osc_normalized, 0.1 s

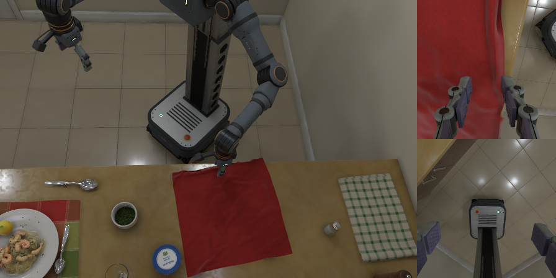R 607 27 406, 0 0 -100, 0 -100 0, 106. L 436 526 49, 0 0 -100, -60 -80 0, 38. Camera 918 759 1295, -39 -24 -89, -66 75 8

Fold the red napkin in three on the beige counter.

[0.000, 0.000, 0.000, 0.000, 0.000, 0.000, -1.00, 0.003, 0.001, -0.008, 0.000, 0.000, 0.000, 0.29]
